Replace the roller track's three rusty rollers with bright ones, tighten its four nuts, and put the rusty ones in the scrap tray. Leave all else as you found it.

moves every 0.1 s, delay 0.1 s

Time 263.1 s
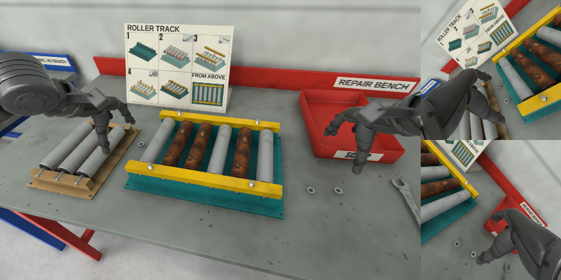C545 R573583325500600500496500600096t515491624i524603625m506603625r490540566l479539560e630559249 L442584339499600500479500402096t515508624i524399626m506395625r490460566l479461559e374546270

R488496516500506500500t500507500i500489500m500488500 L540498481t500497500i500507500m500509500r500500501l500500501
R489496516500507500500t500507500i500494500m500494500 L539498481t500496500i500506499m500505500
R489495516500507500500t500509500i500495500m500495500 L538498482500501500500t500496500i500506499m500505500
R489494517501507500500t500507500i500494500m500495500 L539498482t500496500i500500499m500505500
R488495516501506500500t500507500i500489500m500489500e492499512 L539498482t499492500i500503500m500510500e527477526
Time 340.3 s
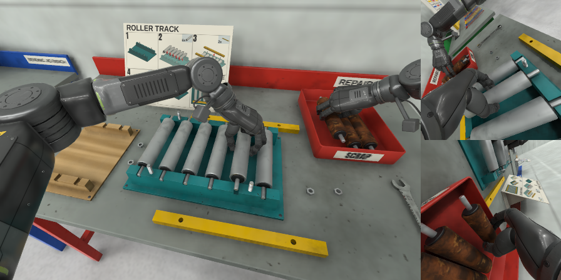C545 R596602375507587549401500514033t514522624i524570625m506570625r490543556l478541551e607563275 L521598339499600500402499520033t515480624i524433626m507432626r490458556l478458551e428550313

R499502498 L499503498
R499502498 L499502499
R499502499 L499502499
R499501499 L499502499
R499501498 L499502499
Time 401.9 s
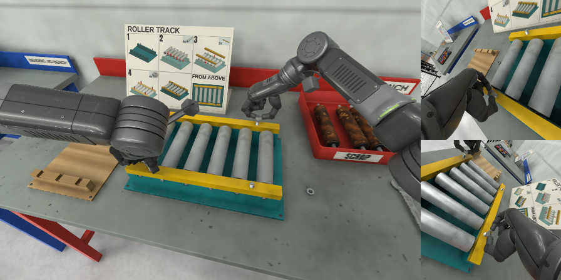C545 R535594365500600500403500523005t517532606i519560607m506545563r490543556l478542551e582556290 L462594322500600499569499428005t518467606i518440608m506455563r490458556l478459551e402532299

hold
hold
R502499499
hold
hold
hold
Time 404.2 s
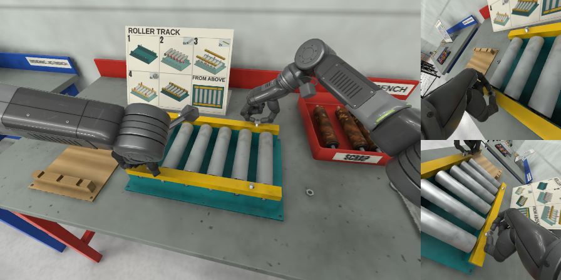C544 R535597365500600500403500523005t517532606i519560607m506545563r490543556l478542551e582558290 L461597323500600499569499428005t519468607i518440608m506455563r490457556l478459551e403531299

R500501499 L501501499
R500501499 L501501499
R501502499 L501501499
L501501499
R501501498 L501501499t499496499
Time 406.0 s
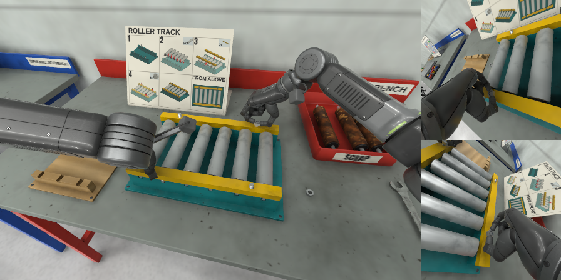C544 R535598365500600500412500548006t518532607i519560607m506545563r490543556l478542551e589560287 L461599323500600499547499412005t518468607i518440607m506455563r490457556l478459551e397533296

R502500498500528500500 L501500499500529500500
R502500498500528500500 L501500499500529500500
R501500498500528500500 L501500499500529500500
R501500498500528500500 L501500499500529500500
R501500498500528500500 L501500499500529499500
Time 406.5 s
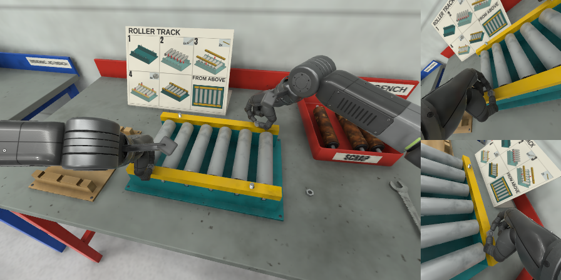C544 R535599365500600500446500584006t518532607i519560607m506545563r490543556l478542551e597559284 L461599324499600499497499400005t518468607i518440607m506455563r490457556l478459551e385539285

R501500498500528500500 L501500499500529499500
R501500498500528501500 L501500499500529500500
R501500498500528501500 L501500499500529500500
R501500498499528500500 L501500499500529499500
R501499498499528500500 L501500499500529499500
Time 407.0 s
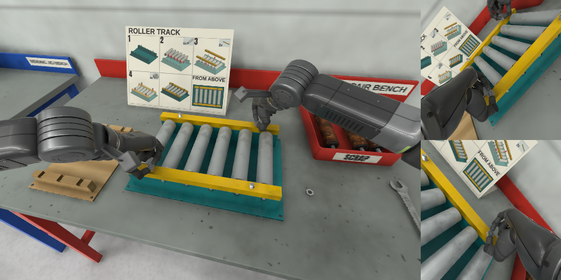C544 R535599365500600501494499600006t518532607i519560607m506545563r490543556l478542551e596556285 L461599325499600499447499415005t518468607i518440607m506455563r490457556l478459551e377545275

R500499498500528500500 L501500499500528500500
R500500498500529500500 L501500499500529500500
R500499498500528500500 L501500499500529500500
R500499498499528500500 L501500499500529500500
R500500498499528500500 L501500499500528500500
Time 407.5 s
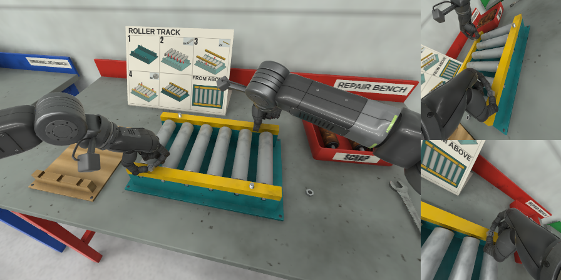C544 R535599364500600501543499590006t518532607i519560607m506545563r490543556l478542551e587555289 L461599325499600500412499452005t518468607i518440607m506455563r490457556l478459551e375547272

R500500498499529500500 L501500498500529500500
R500500498500528500500 L501500498500529500500
R500499498500528500500 L501500498500529500500
R500500498500528500500 L501499498500529500500
R500500498499521500500 L501500499500522500500
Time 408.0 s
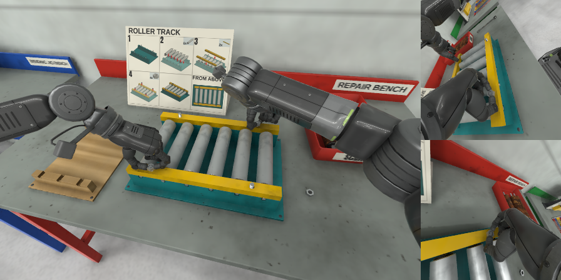C544 R535599364500600501582500557006t518532607i519560607m506545563r490543556l478542551e573556293 L462599326500600501400500502005t518468607i518440607m506455563r490457556l478459551e379547278

R500499498499510500500
hold
R500500499t501506497i500495498
L500499499
hold
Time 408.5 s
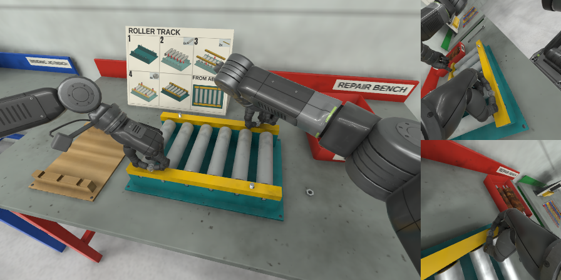C544 R535599364500600500589500545006t518532607i518560607m506545563r490543556l478542551e567556294 L462599326500600500401500516005t518468607i518440607m506455563r490457556l478459551e381547282

L500499499500501500500
hold
hold
Rt501504498i501496499 Lt500497499i501504498
Rt500501500i500499500 Lt500499500i500501500
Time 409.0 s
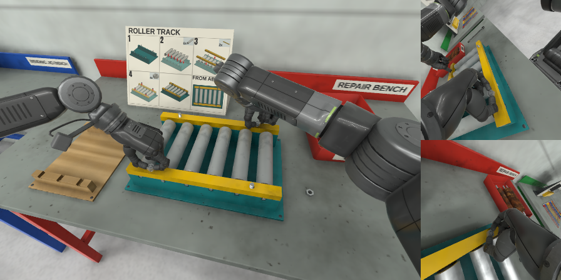C544 R535599364500600500589500545006t518532607i518560607m506545563r490543556l478542551e567556294 L462599326500600500401500517005t518468607i518440607m506455563r490457556l478459551e381547282

Rt500499500i500501500 Lt500501500i500499500
Rt500498500i500501500 Lt500502500i500499500
R501499499t500497500i500502499 Lt500503500i500498499
Rt500497500i500503500 Lt500503500i500498500
Rt499494501i499507500m500499502r500499502l500499501 Lt499506500i499493500m500501502r500501502l500501502
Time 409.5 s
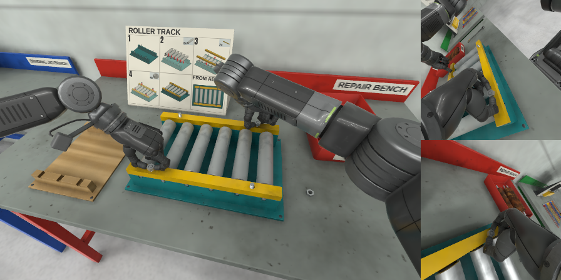C544 R535599364500600500589500545009t518529607i518562607m506545563r490543556l478542551e567556294 L462599326500600500401500517009t518470607i518437607m506455563r490457556l478459551e381547282

Rt499495500m500499506r500498504l500498504 L501499498m500501506r500502504l500501503
Ri499504500m500498507r500496505l501497504 Lm500501507r500501503
Rm500500506r500499506l501499505 L501499499m500500506r500501506l501501505
R501499499500496500500m500500505r500500504 L501499499500496500500m500500505
R500499499500482500500r500501503l500500503 L500499499500481500500r500500504l500501504
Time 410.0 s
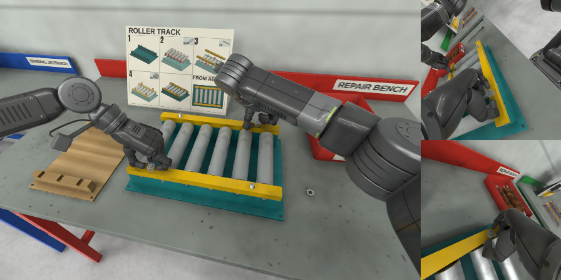C544 R535599364500600500589500546017t517524607i517569607m506543571r490540562l479539556e567556294 L462599325500600500401500516017t517476607i517431607m506457571r490459562l479460556e381547282

R500499500500467500500r500500502 L500499499500467501500m500500502r500500502
R500498499501460500500m500501501r500500502l500500502 L500498499500460500500r500500502l500500502
R501498499501459501500e538500489 L500497499501459500500
R501499500500459501500l500500501 L499498498500459500500
R501499500500459500500 L500498498500458500500
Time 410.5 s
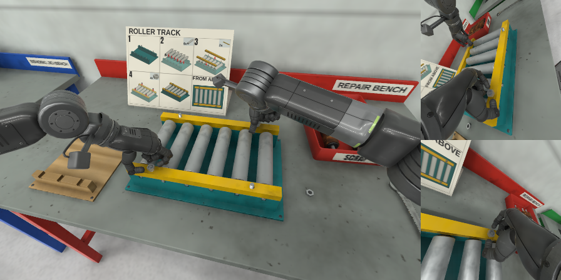C544 R535599364500600500547500588018t517524607i517569607m506544574r490541565l479540559e582557291 L461599325499600500410499457017t517476607i517431607m506457574r490459566l479461560e376548274

R501500500500459500500 L500500498500458500500
R501499501500458501500 L500499499501458500500
R501498501500458501500e519504491 L500499499500458500500e511491517
R501498500500459501500 L501499499500458500500
R500498500500459501500 L501498499500459501500
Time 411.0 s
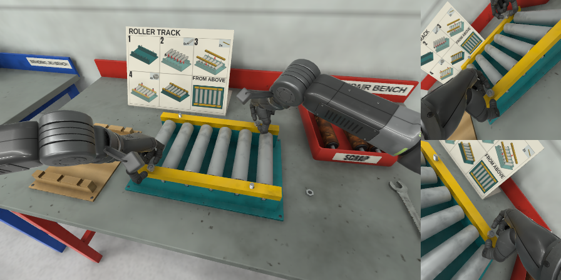C544 R535599364501600500473500596018t517524607i517569607m506544574r490541566l479539559e596559285 L461599324500600499464499407017t517476607i517431607m506457574r490459566l479461560e377546275

R500498501500459501500 L501498498500459501500
R500499500500459501500 L500499498500458501500e532486537
R500499499501462501500 L500499498500461501500
R500499499501476501500 L501499499500476501500
hold
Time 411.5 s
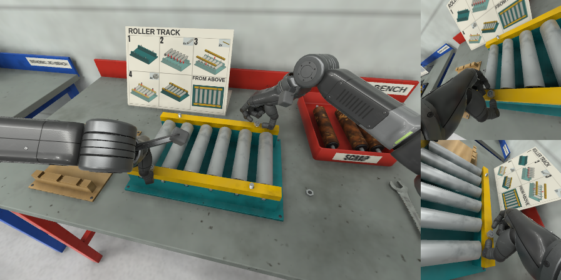C544 R535599364499600500418499557018t517524607i517569607m506544574r490541566l479539559e593562285 L461599323500600500533500405017t517476607i517431607m506457574r490459566l479461560e390540291

hold
hold
hold
Rt500504500i500497501 Lt500496500i500503501
Rt500505500i500496501 Lt500495500i500505501
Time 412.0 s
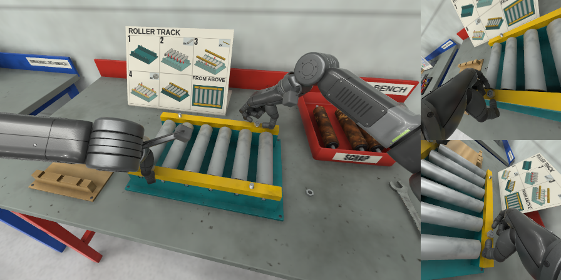C544 R535599365499600500416499555018t517524607i517569607m506544574r490541566l479539559e592563286 L461599323500600500535500406017t517476607i517431607m506457574r490459566l479461560e392540294

Ri500495500 Li501505500
Rt500503500i501495500 Li501506500
Ri501495500 Lt501498500i501506500
Rt500502500i501495500 Li500505500
Rt500503500i500495500 Lt500497500i500501500
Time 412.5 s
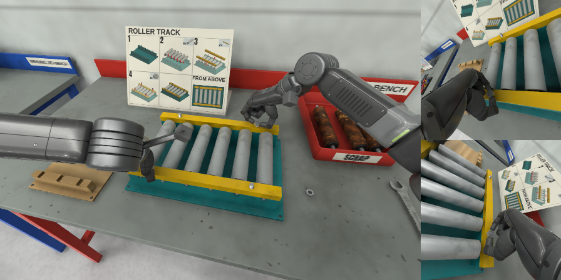C544 R535599365499600500416499555008t517530607i518561608m506544574r490541566l479539559e592563286 L461599323500600499535500406007t518470607i518439609m506457574r490459566l479461560e392540293

Rt500503500i500499500 Lt500496499i500500499
Rt500500499i500498499 Lt500500499i501503498
Rt501502498i501496497m500500498r500500498l500500498 Lt500498498i501506497m500500498r500500499l500500498
R500499499t501505497i501493496m500500497r500500497l501500497 L500499499t500496497i501508496m500500497r500500497l501500497
Rm500500497r500500497 Li501507497m500500497
R501498498500503500500t500506497i501493497m500500497r500500497l501501498 L501498498500503500500t500495498m500500497r500500497l501499497
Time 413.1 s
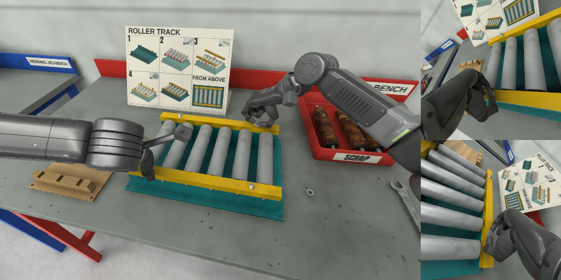C544 R535599364499600500416500555006t518532606i518560608m507544572r490541563l479539557e592563286 L461599323500600499535499406005t518468606i518441608m506457571r490459564l479461557e392540293

R501499498500514500500m500500497r500500497l500500498 L501498499500514500500i501507497m500500497r500500497
R501499498500525500500m500500497l500500498 L501498499500525500500m500500497l500500498
R501499498500531500500m500500497r500500497l500500498 L500498499500531500500m500500497r500500497l500500498
R501499498500532500500e508490497 L501499499500532500500e476507472
R500500498500533500500m500500497r500501497l500501498 L501499499501533500500m500500497r500499497l500499498
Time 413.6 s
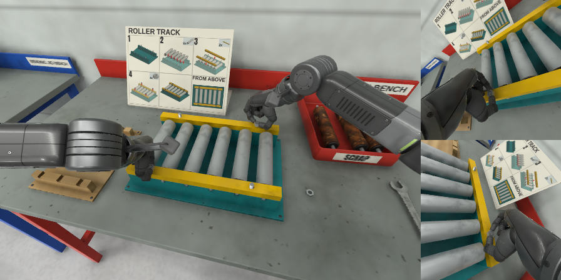C544 R535599364500600500441500581005t518532606i518560608m507544567r490541559l479540554e596562284 L461599324499600499500499400004t518468606i518440608m506456567r490459559l479460554e385542286

R500500498500532500500 L501499500501532499500
R500500498500532500500m500500497l500501498 L500499500500532499500
R500500498500532500500m500501498r499501499 L500499500500532499500m500499498r499499498l500499499
R500500498500533500500 L501499499500533500500
R500500498499533500500 L501499499500532500500
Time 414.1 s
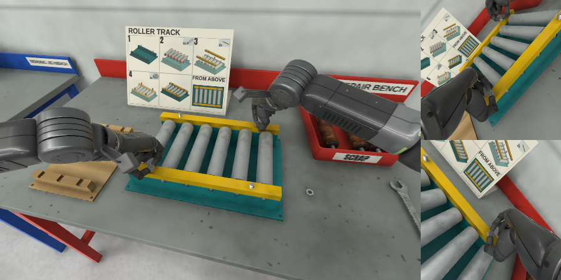C544 R535599365500600501495499600005t517532606i518560608m507545563r490542557l478541551e595558285 L461599325499600500445499416005t518467606i518440608m506456563r490458557l479459552e376547274

R500500497499533500500e478494510 L501499499500532499500
R499500497499532500500 L501499499500532499500
R499500497500532500500 L501499499500533500500
R499501497500532500500 L501499499500532500500
R499501497499532500500 L501499499500532500500e508497514
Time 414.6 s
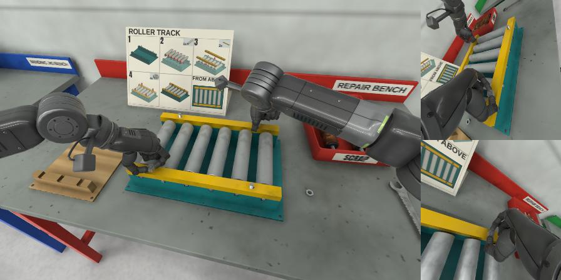C544 R535599365500600501551499586005t517532606i518560608m507545563r490542556l478541551e585556290 L461599325499600500408499460005t518467606i518440608m506455563r490458556l478458551e375548273

R499500497499532500500e466497510 L501499499500532500500
R499500497499532500500 L501499500500533500500
R498500497499529500500t500504498i502491496r500501499l500501500 L501499499500530500500
R499500498499518500500 L501499499500518500500
R499500498
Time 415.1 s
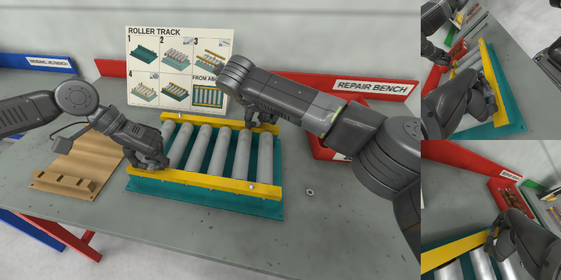C544 R535599364500600501588499547005t517533606i518560609m507545563r490543556l478542551e569555294 L462599326500600501401500514005t518467606i518440608m506455563r490458556l478458551e380547281

hold
hold
hold
Rt500503499i500494497 Lt500497498i501505498r500499500
Rt500501499i500498499 Lt500499500i500502500r500499500
Rt500499500i500501500 Lt500501500i500499500r500501500
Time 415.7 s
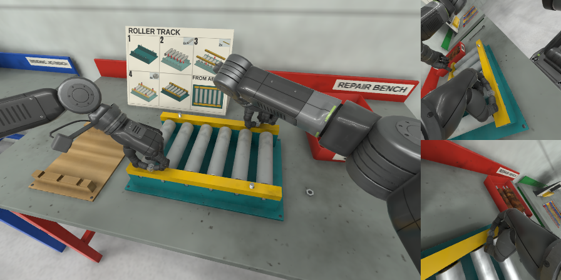C544 R535599364501600501589499545005t517533606i518560609m507545563r490543556l478542551e567555294 L462599326500600501401500516005t518467606i518440608m506455563r490458556l478458551e381547282

Rt500498500i501501500 Lt500502500r500501500
Rt500497501i500502500 Lt500502499i500498499
R500500498t500497500i500502500 Lt500503500i500498500
Rt499494500i499507499m500499502r500499502l500499501 Lt499506501i499493499m500501502r500500502l500501501
Rt500494501i499508499m500499506r500498504l501498503 Lt499506500i499492499m500501506r500502503
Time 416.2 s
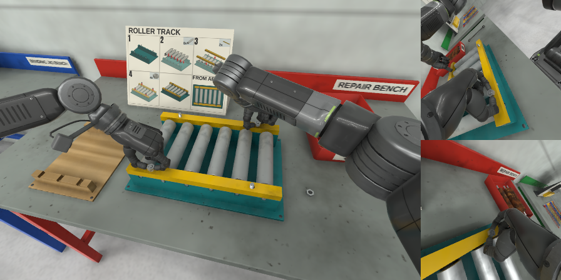C544 R534599364500600500589500546011t517529606i518564609m507545563r490543556l478542551e567555294 L462599326500600501401500516010t518471606i518437608m506455563r490458556l478458551e381547282

Rt500496500i499506499r500499503l501498506 Li499495500m500501508r500501506l500502505
Ri499501500m500500506r500499506l500499504 Lt499501500r500501504l500500504
R501499499500497500500m500500506l500500502 L501499499500497500500m500500505l500501502
R501499500500482500500r500499505l500500502 L500499499500482500500r500500502l500500502
R502499500500467500500r500500502 L500499499500467500500r500500502
